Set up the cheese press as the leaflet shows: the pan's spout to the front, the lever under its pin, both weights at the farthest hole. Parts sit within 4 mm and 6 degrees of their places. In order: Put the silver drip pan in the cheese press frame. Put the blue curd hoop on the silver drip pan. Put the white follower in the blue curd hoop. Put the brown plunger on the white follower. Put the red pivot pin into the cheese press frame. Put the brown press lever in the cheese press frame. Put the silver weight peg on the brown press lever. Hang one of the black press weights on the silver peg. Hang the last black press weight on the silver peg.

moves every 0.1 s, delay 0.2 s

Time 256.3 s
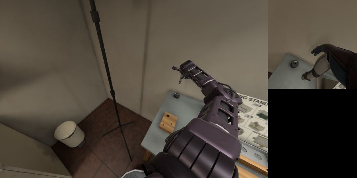C542 R603615394506600506574492567072t513497604i520581605m505582605r492534555l482533550e587569306 E462542

R500539495501508498500
R501528496501506499500
R500517498500504499500
R500507499
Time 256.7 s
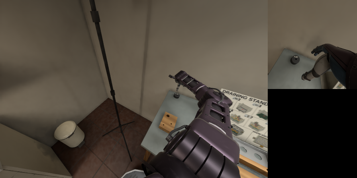C542 R603630393508599506581490558072t513497604i520581605m505582605r492534555l482533550e584577308 E462542

hold
hold
hold
hold
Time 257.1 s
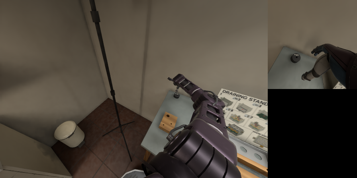C542 R604632393509599506581489557072t513497604i520581605m505582605r492534555l482533550e582578308 E462542

hold
R500499499
hold
hold
R499499499
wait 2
Re502494502
Re503486504
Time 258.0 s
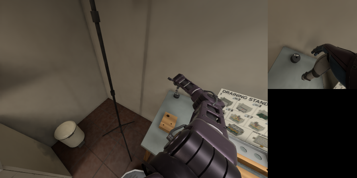C542 R604632393509599506581489557072t513497604i520581605m505582605r492534555l482533550e582578308 E462542

R499498499e503482505
Re501482505
Re500485505
Re499488504
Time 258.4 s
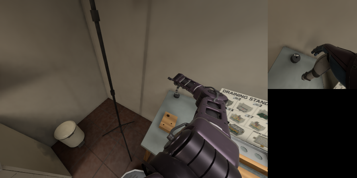C542 R604631393509599506581489557072t513497604i520581605m505582605r492534555l482533550e583572310 E462542

Re498490504
hold
Re498493504
hold
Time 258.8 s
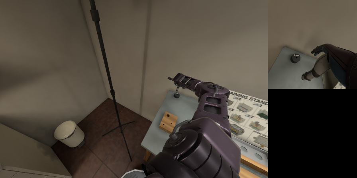C542 R604631393509599506581489557072t513497604i520581605m505582605r492534555l482533550e583567311 E462542

Re498492504
hold
Re497494503
hold
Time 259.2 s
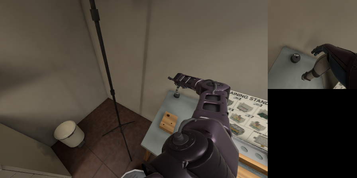C542 R604630393509599506581489557072t513497604i520581605m505582605r492534555l482533550e583564312 E462542

Re497495503
hold
Re497495503
hold
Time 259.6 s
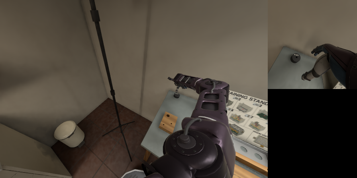C542 R604631393509599506581489557072t513497604i520581605m505582605r492534555l482533550e582563313 E462542

hold
hold
hold
B501498500
B503489500
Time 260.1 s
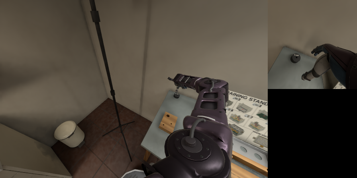C542 R604631393509599506581489557072t513497604i520581605m505582605r492534555l482533550e582562313 E462542

B507476499
B510465499
B512462500
B510467500
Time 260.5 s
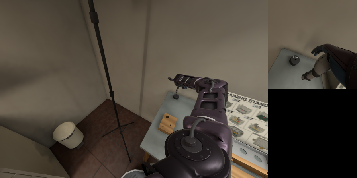C542 R605631394509599506581489557072t513497604i520581605m505582605r492534555l482533550e583563315 E462542

B507477500
B503490500
hold
hold
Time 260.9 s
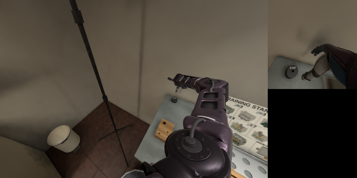C543 R603632392509599506581489557072t513497604i520581605m505582605r492534555l482533550e581562311 E462542

hold
hold
R501502501
hold
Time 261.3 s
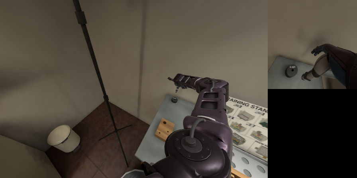C542 R604631393509599506581489557072t513497604i520581605m505582605r492534555l482533550e582563314 E462542

hold
hold
hold
hold
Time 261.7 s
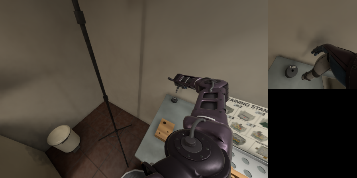C542 R604631393509599506581489557072t513497604i520581605m505582605r492534555l482533550e582563313 E462542

R499500499
R499505499e499507501
R499513499e499515501
R499522499e499524501
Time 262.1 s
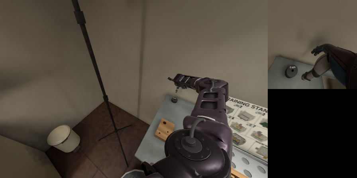C542 R604632393509599506581489557072t513497604i520581605m505582605r492534555l482533550e582563313 E462542

R499528499e498529501
R499530499e497529502
R499527499e497527502
R499523499e498524501
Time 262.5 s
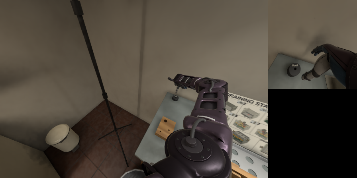C542 R604633393509599506581489557072t513497604i520581605m505582605r492534555l482533550e581562314 E462542

R499520499e499522501
R499516499e501521499
R499509499
hold
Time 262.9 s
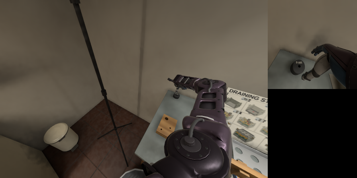C542 R604632393509599506581489557072t513497604i520581605m505582605r492534555l482533550e581562314 E462542

R499499499
hold
hold
hold
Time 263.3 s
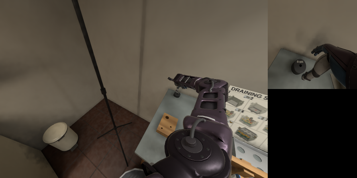C542 R604632393509599506581489557072t513497604i520581605m505582605r492534555l482533550e582563314 E462542

R499502499
R500505500
R500511501
R500517503
R499521503
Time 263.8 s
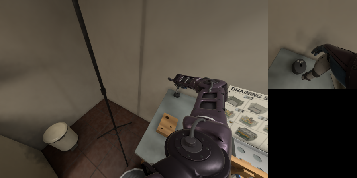C542 R604633393509599506581489557072t513497604i520581605m505582605r492534555l482533550e581564314 E462542

R498521503
R499521501
R500520500
R500518499
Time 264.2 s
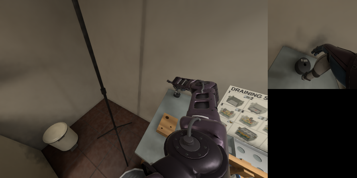C542 R604641394509599506581489557072t513497604i520581605m505582605r492534555l482533550e576569317 E462542

R499515499
R498510499
R499506498
hold
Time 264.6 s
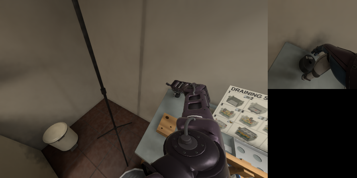C542 R604648395509599506581489557072t513497604i520581605m505582605r492534555l482533550e571574319 E462542

R500500498
hold
hold
hold
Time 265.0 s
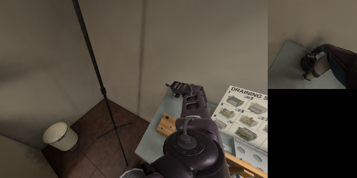C542 R605649395509599506581489557072t513497604i520581605m505582605r492534555l482533550e571575319 E462542

hold
hold
R498499499
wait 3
Rt500507500i500493500m500494500
Rt500513500i500487500m500488500
Rt500513500i500488500m500488500
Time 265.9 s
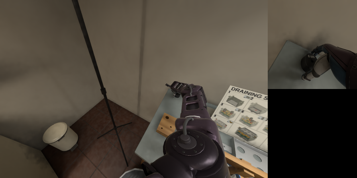C542 R604649395509599506581489557069t513499604i520579605m505581605r492534555l482533550e571575319 E462542

Rt500502500i500499500m500499500
Rt500506500i499498500m500499500r500500499l500500499
Rt501519498i499492500m500493499r500500498l500500498
Rt502531494i499485499m500486498l501500498
Rt502530493i499484498m500486497r500500498l501500498
Rt502533491i498480497m500482496r500500498l501500498
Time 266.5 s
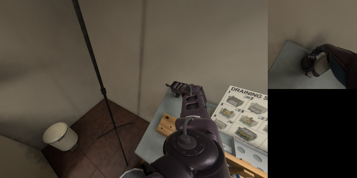C542 R604649395509599506581489557048t513511605i520571605m505572605r492534553l482533548e571575319 E462542

Rr500500498
Rr500500498l500500498
Rt502531491i498482497r500500498l500500498
Rt502529493i498483498m500484497r500500498
Rt502526494i499485498m500486497r500500498l500501498
Rt502524495i499486498m500487497r500501498
Rt501522496i499487499m500488498
R499497498t501521496i498488499m500489498r500501499l500501499
R499493498t501520497i498489499e501495500
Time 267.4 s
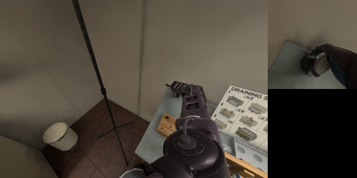C542 R604649395509599506581489557048t513510604i521570605m505571605r492535548l482534544e571575319 E462542

R499487498r500501499e501490500
R499479498t501523496i499487499l500501499e500483500
R499473498t501525495m500488498e500477500
R498467498t502527494i498487498e504472498
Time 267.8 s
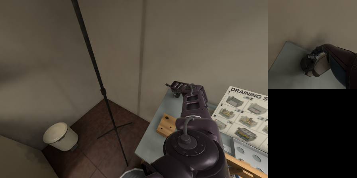C542 R604649394509599506581489557049t513509605i520570605m505571605r492536547l482535543e571574318 E462542

R498470498t502528494i498486498m500487497e504475499
R499474498e502478499
R499478498e499481500
R499478498e499481500
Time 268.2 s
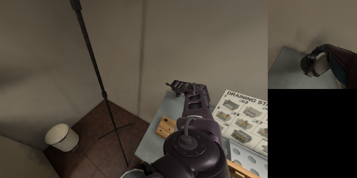C542 R604647395509599506581489557048t513509605i520569605m505570605r492536547l482535542e572573318 E462542

R499477498e499481500
R499477497t502526495i499487499m500488498e499481500
R499475497e499479500
R499473498e499477500
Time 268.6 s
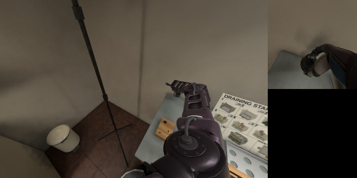C542 R604647395509599506581489557048t513509605i520569605m505570605r492536547l482535542e573573318 E462542

R499474498e499478501
R499476498e499479500
R499477498e499480500
R499479498e498482500
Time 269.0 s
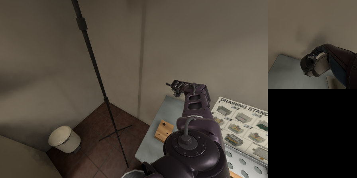C542 R604646395509599506581489557048t513509605i521569606m506570606r492536547l482535542e573572318 E462542

R499479498e498483500
R498478497e499482500
R498475498t502525495i498488498m499489497e499479500
R499476498e498480500
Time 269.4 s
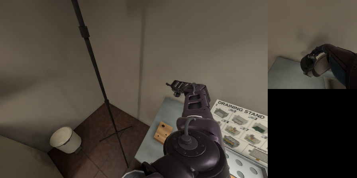C542 R604647395509599506581489557048t513509605i521569606m506570606r492536547l482535542e572574318 E462542

R499476498e498480501
R499477497e499480500
R499478497e498480501
R499482497e495485501
